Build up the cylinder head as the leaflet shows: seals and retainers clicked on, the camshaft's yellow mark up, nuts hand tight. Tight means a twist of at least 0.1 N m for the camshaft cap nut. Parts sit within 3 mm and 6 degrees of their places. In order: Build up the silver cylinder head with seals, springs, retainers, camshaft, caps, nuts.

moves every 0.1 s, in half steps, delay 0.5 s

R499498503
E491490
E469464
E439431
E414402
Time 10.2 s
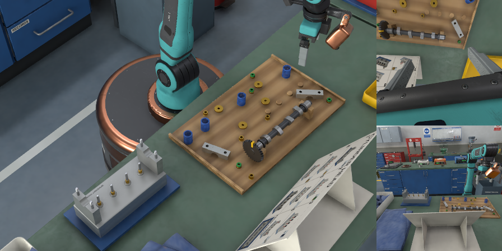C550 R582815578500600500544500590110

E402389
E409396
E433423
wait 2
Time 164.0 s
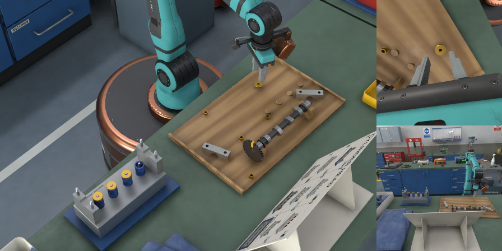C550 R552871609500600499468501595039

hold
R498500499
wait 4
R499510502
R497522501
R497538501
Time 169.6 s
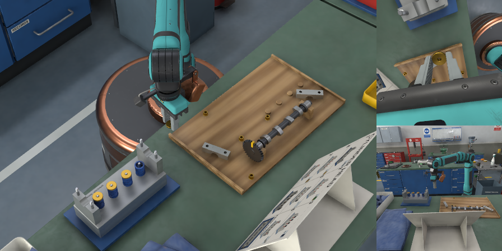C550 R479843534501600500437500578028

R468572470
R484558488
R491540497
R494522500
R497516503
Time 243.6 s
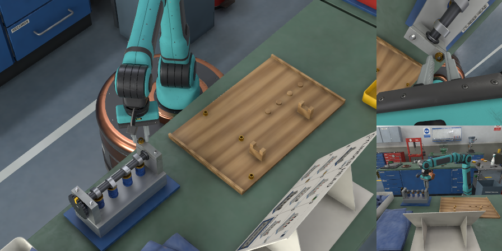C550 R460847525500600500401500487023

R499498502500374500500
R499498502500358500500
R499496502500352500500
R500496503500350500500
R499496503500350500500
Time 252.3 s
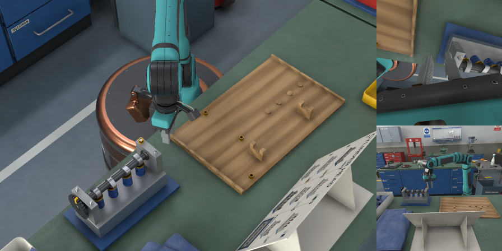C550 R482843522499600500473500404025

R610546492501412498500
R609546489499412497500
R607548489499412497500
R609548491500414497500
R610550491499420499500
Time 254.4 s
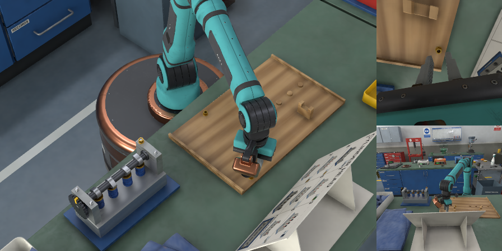C550 R540873516499600500593500463025

R499504503
R499500503500500500475
hold
hold
hold
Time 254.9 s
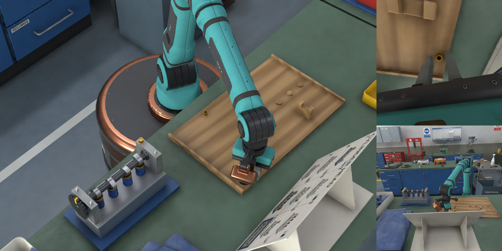C550 R540882516499600500592501460025

R498494501
R499478503
R499460503
R499446503
R499444503
R499458503
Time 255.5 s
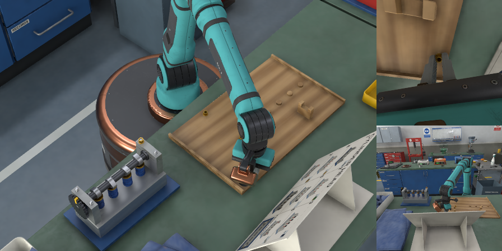C550 R540883516499600500592501460013

hold
R499488503
hold
hold
hold
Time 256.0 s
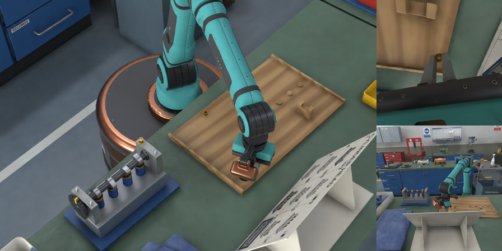C550 R540876516499600500592501460013

R499478503
R495456504
R477428503499490498500
R457410501499474498500
R440420501500452500500
R434438501500434500500
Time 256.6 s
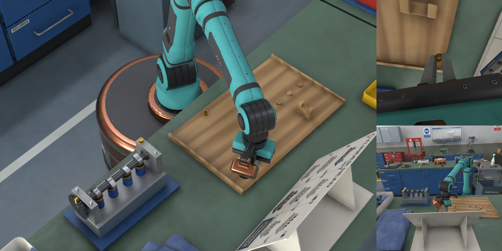C550 R540874516499600500592501460013

R435460501500420500500
R437468501500414500500
R440474500498412500500
R440476500498412500500
R439478499500412500500
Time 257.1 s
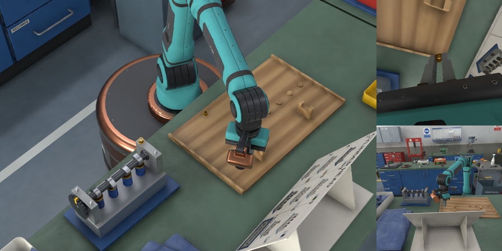C550 R533861516500600500597500475013

R440478500500410500500
R438478499499410502500
R438478500499410502500
R438480500500412500500
R439480501500412500500
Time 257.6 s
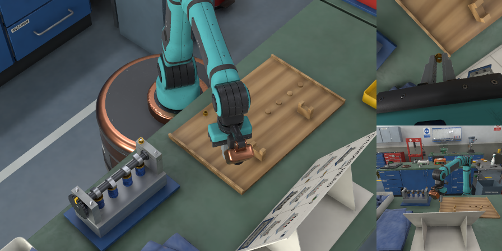C550 R521856516500600499595500532013

R440480500500410500500
R439478502500410500500
R439476503501410502500
R439476502501410502500
R441476502500410500500
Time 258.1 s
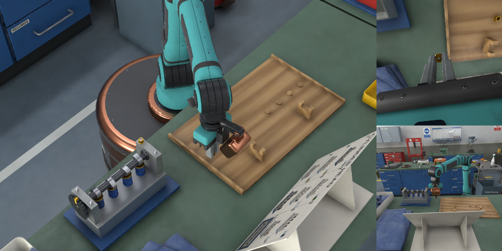C550 R510852516500600499560500580013

R440476501500410500500
R440476500500412500500
R439476501500412500500
R440478500500412500500
R439478501500410500500
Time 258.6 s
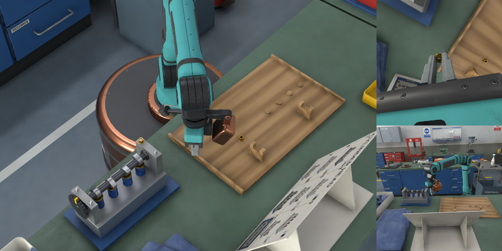C550 R498848515500600500503500600013

R439476502499410502500
R437476501499412502500
R434476500499420501500
R433480501501432502500
R448492501501452502500
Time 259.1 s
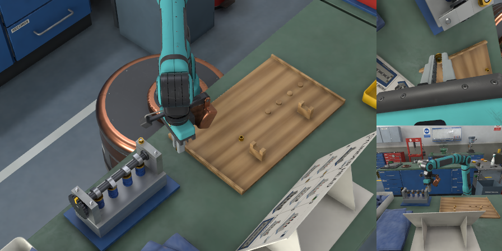C550 R486844515501600500446500584013

R467504502501472502500
R486512502500486500500
R494512502
R497510503
R497508503
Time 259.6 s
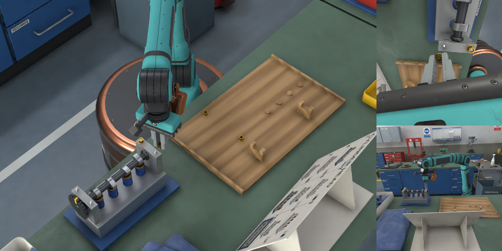C550 R474841514501600500410500544013

hold
R499502503
hold
hold
hold
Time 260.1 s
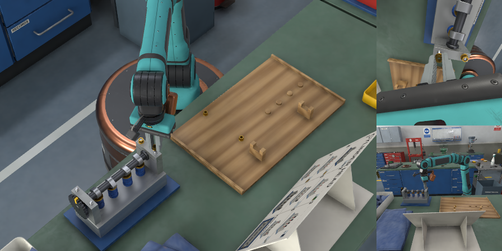C550 R471843514500600501407500536013

R501502502
R501508502
R501512502
R501512502
R501512502
R499512503500504500500
R499510503500528500500
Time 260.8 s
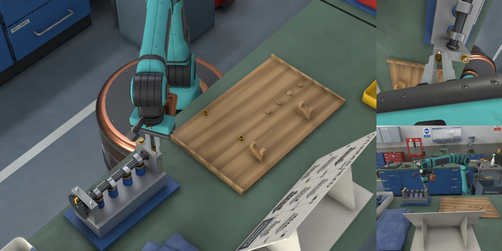C550 R471844514500600501407500536013

R501506502500558500500
R501504502500596500500
R501504502500624500500
R501504502500642500500
R501504501499650499500
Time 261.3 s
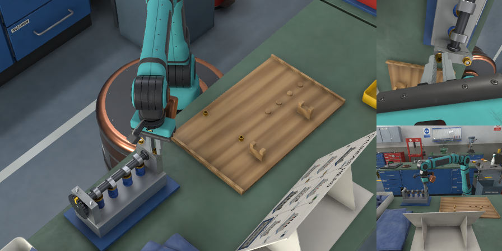C550 R471847514500600501407500536013

R502504501498652499500
R501506503498654499500
R500504502500654500500
R500504502500654500500
R500504502500654500500
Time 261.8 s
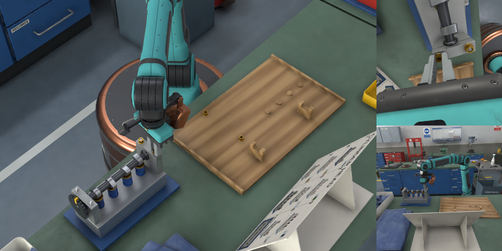C550 R471847514500600500444500583013

R499504503500654500500
R500504503499654498500
R499504501499654499500
R499504502500654500500
R499504504500654500500
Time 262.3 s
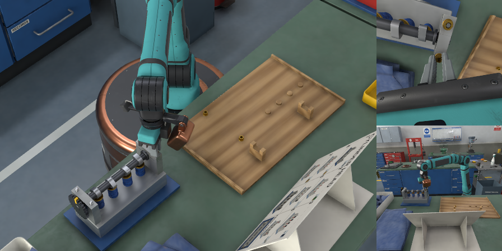C550 R471847514500600500542500591013

R500504504500654500500
R500504504500654500500
R499504504500654500500
R500504504500654500500
R501504504500654500500
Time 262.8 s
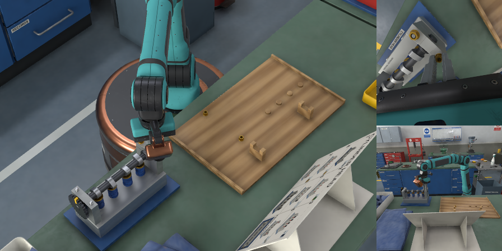C550 R471847514500600499599500511013

R502504504500654500500
R503504504501654498500
R501504504500654498500
R502502504500654498500
R503504504500654498500
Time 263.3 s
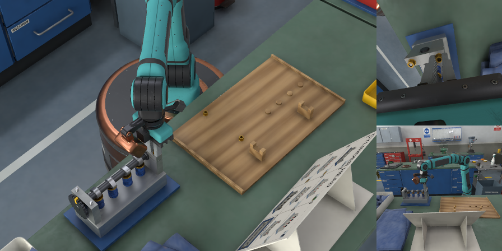C550 R471847513499600499560500420013

R501504504502654499500
R502504503502640499500
R503504503501622499500
R502504504501586498500
R501504503501550498500
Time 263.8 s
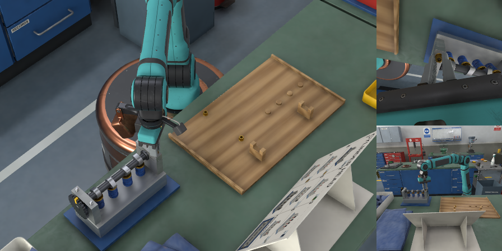C550 R471847514499600500463500407013

hold
hold
hold
hold
R502504502500500500514
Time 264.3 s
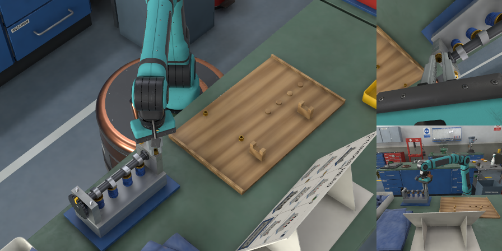C550 R471847514499600501404500471013

R502504502500500500510
hold
R499492504498478500500
R497488504498448498500
R500488502500412498500
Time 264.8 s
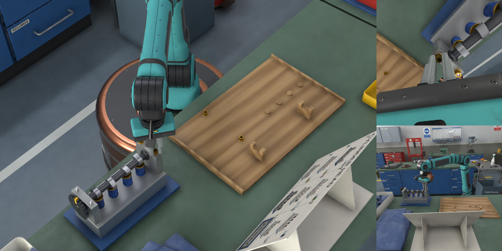C550 R471847514500600501402500480013

R499492502500382500500
R499494502500364500500
R501496503500354500500
R499496504500350500500
R499498503500348500500
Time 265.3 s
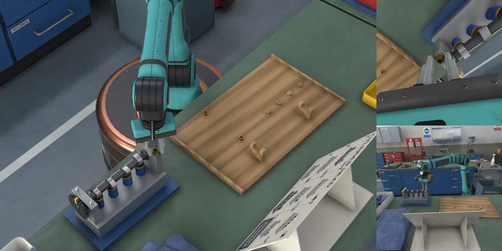C550 R471848514500600501404500471023

R499498503498348501500
R498498502498350500500
R498496502498350500500
R499496504500350500500
R499496502500348500500
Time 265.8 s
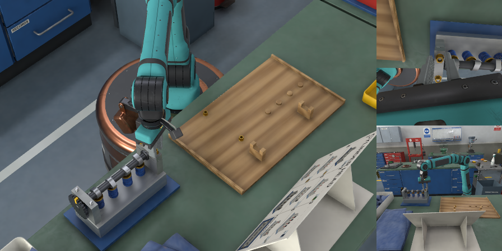C550 R471847514500600501461501408023

R499498502500348500500
R499498501500348500500
R499496503500350500500
R499496504499350498500
R499496504500350498500
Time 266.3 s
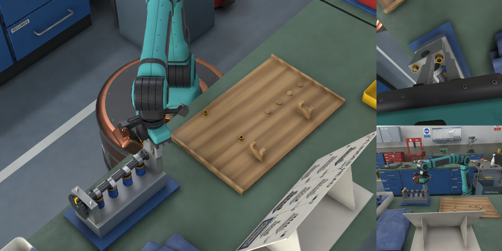C550 R472847514499600500558500419023

R498498504500348498500
R499498502500348500500
R499498502500348500500
R500498503500350500500
R500498503500350500500
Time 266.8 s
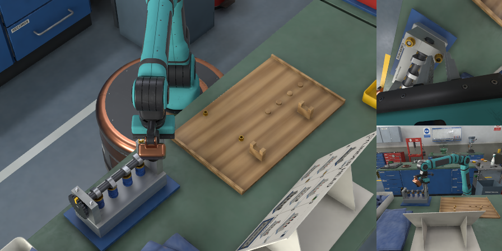C550 R472847514499600500600501507023

R499498503500350500500
R499496502500348500500
R498496502500360500500
R500496502500378500500
R499496502500412500500
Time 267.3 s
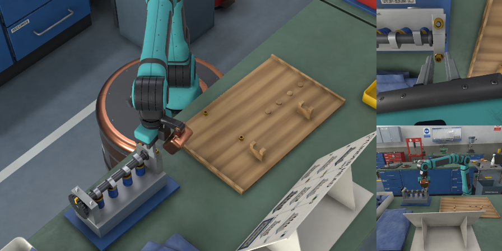C550 R472847514500600499546500589023

R499498502500448500478
hold
hold
hold
R500498503500502500500
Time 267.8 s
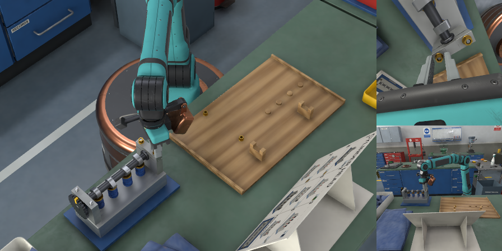C550 R471847514501600500452501588023

R500498503500522500500
R500498503500550500500
R500498503500586500500
R499498502500616500500
R499498502500636500500
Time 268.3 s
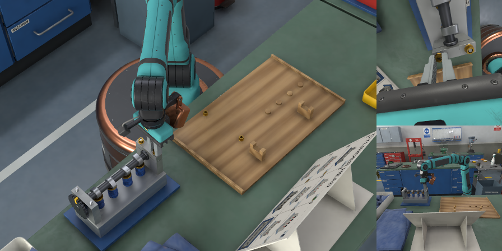C550 R471847514500600500434500575013

R499498502498646499500
R499498504498648500500
R500498504498650500500
R499498504500650500500
R500498504500652500500
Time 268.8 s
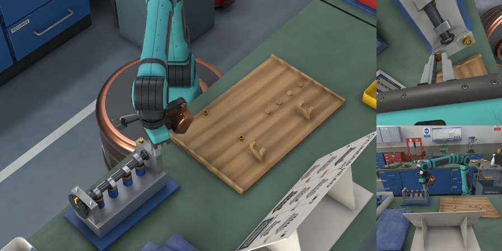C550 R471847514500600500465500594013

R501498504500652500500
R502498504500652500500
R500498504500650500500
R501498504500650500500
R502498504500650500500
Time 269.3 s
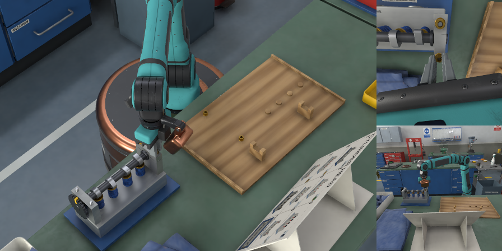C550 R471847514500600500560500580013

R500498504500652500500
R501498504500652500500
R502498504500652500500
R501498504500650500500
R502498504500650500500
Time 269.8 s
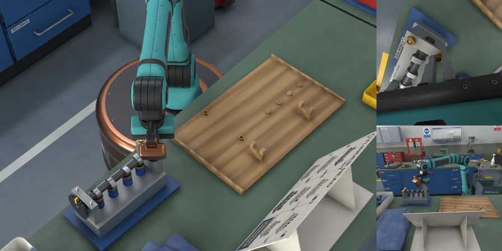C550 R471847514500600500600500491013

R503498504500650500500
R503498503500652500500
R504498502500652498500
R505498503500652498500
R503496503499650498500
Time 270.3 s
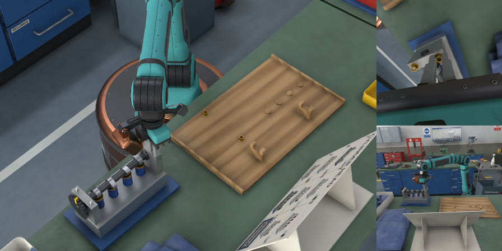C550 R471847513499600500544500410013

R504498502499640498500
R503498503499624499500
R503498502498592499500
hold
R501498503501526498500
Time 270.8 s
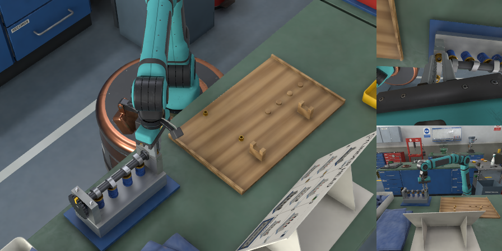C550 R471847514499600501446500416013

hold
hold
hold
R502498502498498498515
R502498502498498498510
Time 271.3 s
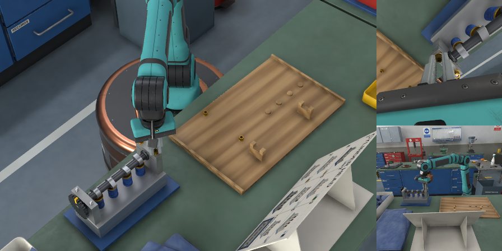C550 R471847514499600501403499476013

hold
R500496502
R500496502500500500500
R500496502500482500500
R500498502500454500500
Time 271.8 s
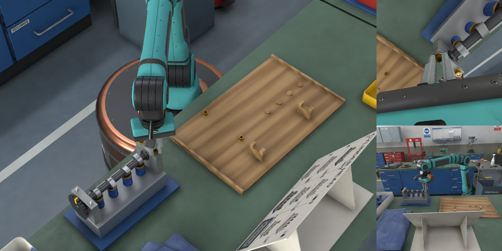C550 R471847514500600501402500481014

R499498504500418500500
R499498504500388500500
R498498504500366500500
R499496502500356500500
R499496501500350500500
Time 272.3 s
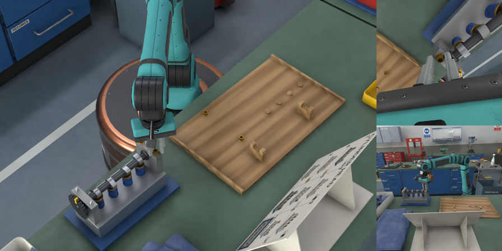C550 R471847514500600501403500476023

R498496501500350500500
R498498501498348501500
R499498502498348500500
R498498502498348500500
R499496504500350500500
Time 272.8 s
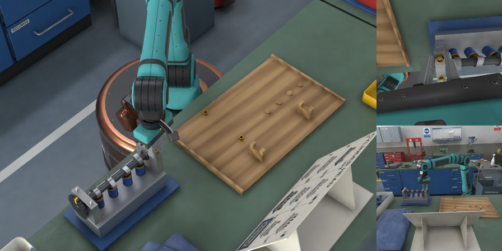C550 R471847514500600501448501414023

R498496504500350500500
R498496503500350500500
R497496503500348500500
R498498501499348498500
R499498503499348498500
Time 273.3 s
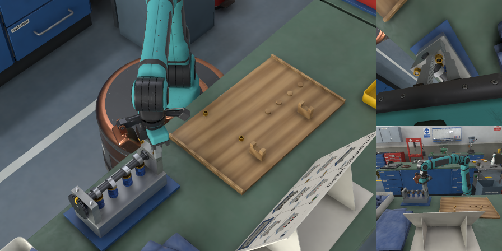C550 R471847513499600500546500411023

R498498502500350498500
R500496504500350500500
R499496504500350500500
R501496503500348500500
R500498503500348500500
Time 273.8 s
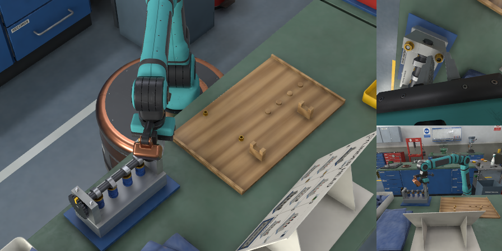C550 R471847514499600499600501493023

R500498503500348500500
R499498503500350500500
R499496503500350500500
R498496504500358500500
R498496504500374500500
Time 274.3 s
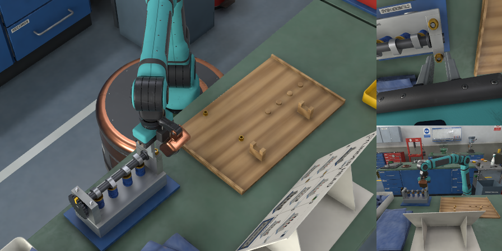C550 R471847514500600499558500582023

R499498504500404500500
R499498502500442500500
R499498502500472500478
hold
hold
